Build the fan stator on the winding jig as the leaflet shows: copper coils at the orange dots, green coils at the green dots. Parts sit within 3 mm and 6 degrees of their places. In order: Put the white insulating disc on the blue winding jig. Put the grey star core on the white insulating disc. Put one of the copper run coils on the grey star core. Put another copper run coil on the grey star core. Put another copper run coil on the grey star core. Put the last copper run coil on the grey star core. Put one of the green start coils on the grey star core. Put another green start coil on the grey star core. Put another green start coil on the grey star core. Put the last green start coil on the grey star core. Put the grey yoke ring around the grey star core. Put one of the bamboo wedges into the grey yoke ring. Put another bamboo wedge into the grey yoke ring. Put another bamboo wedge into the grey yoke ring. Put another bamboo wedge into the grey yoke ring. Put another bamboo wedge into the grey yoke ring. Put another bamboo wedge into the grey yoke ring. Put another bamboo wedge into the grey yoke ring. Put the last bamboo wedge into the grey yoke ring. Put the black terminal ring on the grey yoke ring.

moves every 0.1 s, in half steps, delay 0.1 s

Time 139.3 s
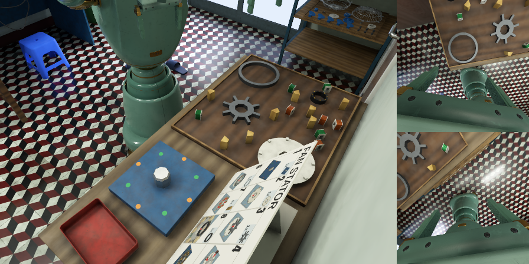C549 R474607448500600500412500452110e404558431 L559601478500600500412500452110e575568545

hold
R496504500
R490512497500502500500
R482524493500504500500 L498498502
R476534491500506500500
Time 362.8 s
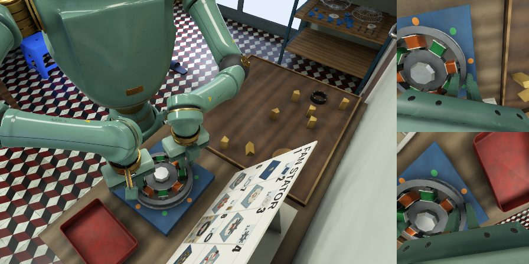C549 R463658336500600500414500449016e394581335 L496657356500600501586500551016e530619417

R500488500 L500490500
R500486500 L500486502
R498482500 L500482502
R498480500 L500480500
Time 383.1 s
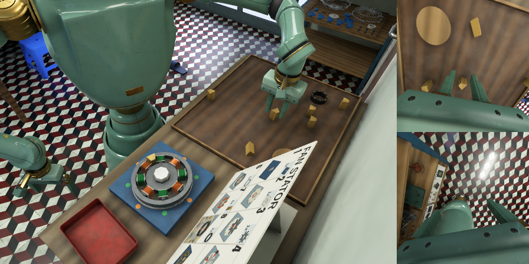C549 R385704360500600499400500501108e337594356 L565645398500600501418499558035e570593468

L596498541500486500500
L592498539500488498503
L586496537500488498500
L576498532500490498496
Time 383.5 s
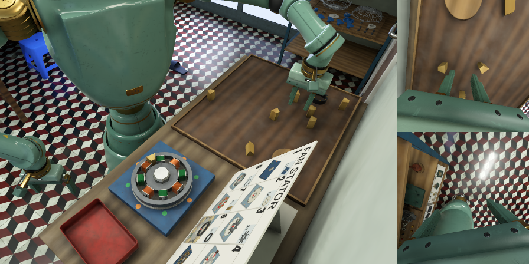C549 R385704360500600499400500501108e337594356 L585644406499600501413499550038e570590476

L566500530500492500500
L555508527500492500500
L543518524500494498500
L527528516
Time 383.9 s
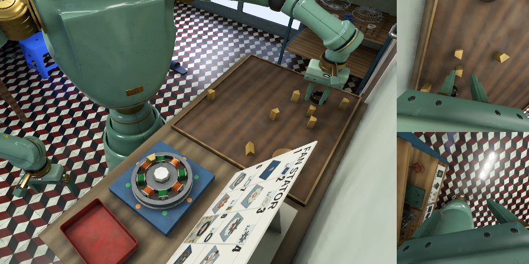C549 R385704360500600499400500501108e337594356 L598645413499600501410499544034e570589478

L512530507
L502524502
L498516500
L498508500
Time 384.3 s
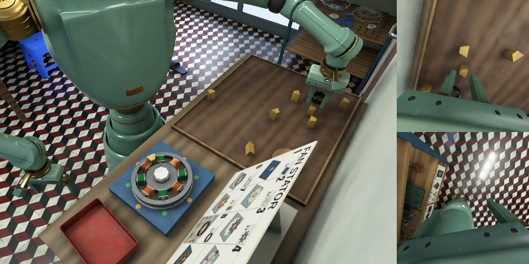C549 R385704360500600499400500501108e337594356 L601651414500600501410499544034e570591478

hold
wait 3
L500502502
L498504502
L498506502
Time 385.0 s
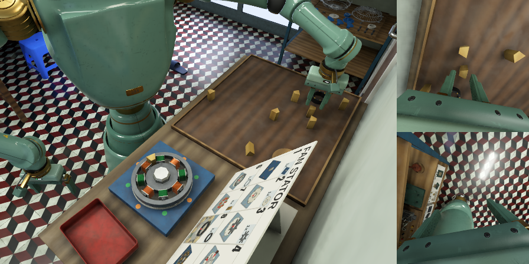C549 R385704360500600499400500501108e337594356 L601652414500600501410499544034e570592479

L498508502
L498510502
L498512502
L500512502
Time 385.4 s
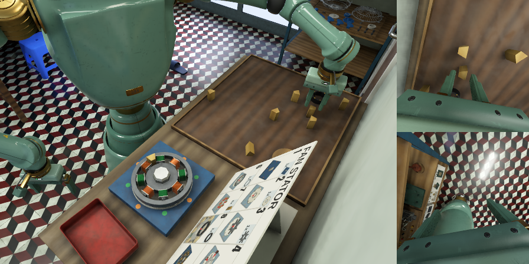C549 R385704360500600499400500501108e337594356 L600654414500600501410499544034e570592479

L502510502
L500506500
L498504500
hold
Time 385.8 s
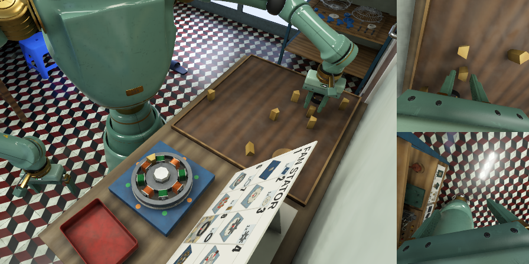C549 R385704360500600499400500501108e337594356 L601656414500600501410499544034e569593479

L500500502
L500498502500500500492
hold
hold
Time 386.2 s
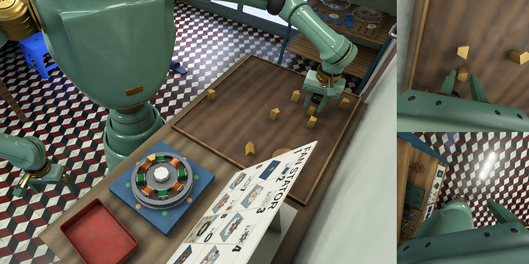C549 R385704360500600499400500501108e337594356 L601656415500600501410499544029e569593479

L500500500
L500500500500500500491
hold
L500500500500500500491
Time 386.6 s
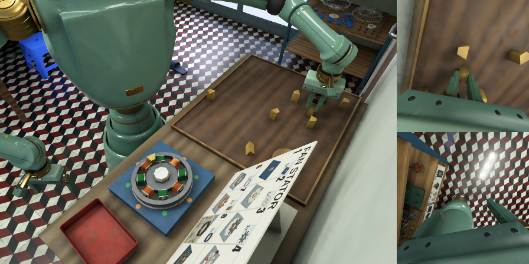C549 R385704360500600499400500501108e337594356 L601656415500600501410499544018e569593479

hold
hold
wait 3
L500490500
L502478500
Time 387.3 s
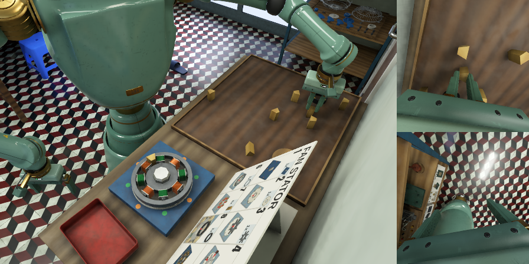C549 R385704360500600499400500501108e337594356 L601656415500600501410499544018e570593479

L500460500
L496446500
L490436497500496500500
L480434493500492500500
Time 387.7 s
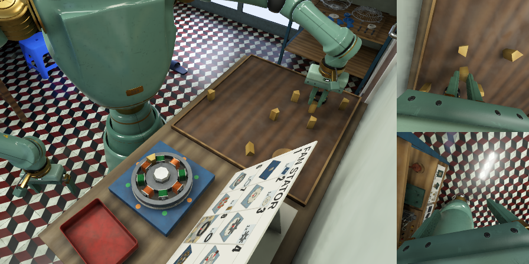C549 R385704360500600499400500501108e337594356 L600647414500600501410500544018e570589480

L451452483500482500500
L419474473500472502500
L402490468500468502500
L398496468500466502500
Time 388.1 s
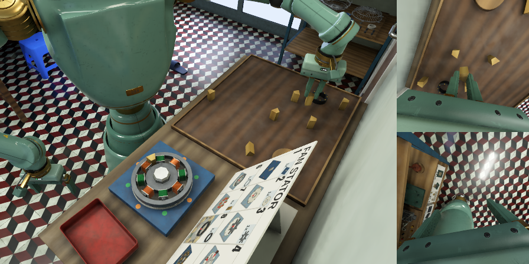C549 R385704360500600499400500501108e337594356 L588639410500600500404500529018e571587479

L398498466500464502500
L398498466500464502500
L396500464500464502500
L396498462500464502500
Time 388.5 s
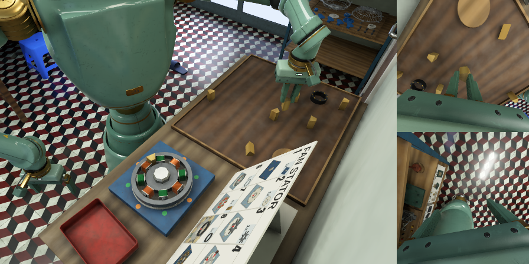C549 R385704360499600499400499501108e337594356 L569638404500600500400500507018e571588475

L398500462500464500500
L398500460500464500500
L398498458500464502500
L402496458500464502500
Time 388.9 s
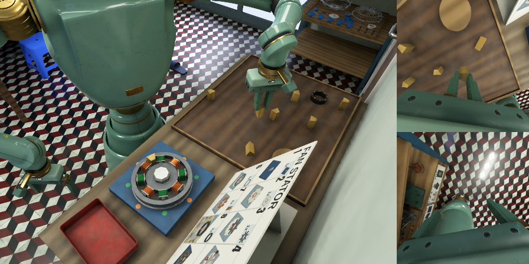C549 R385704360499600499400499501108e337594356 L548638395501600500402501481018e570589463

L404498455500464502500
L407502449500464500500
L407502445500464500500
L407498441498464500500
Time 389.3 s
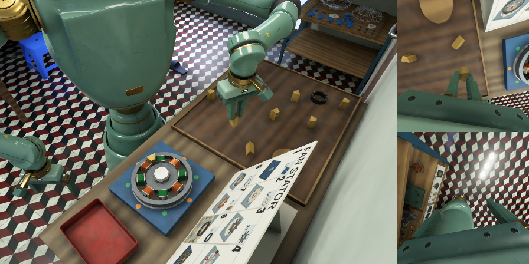C549 R385704360499600499400499501108e337594356 L525638384500600501412501453018e565587440

L411498435498464502500e451498409
L416500429498462502500e443500413
L420500421498462500500e435496414
L425496416498464500500
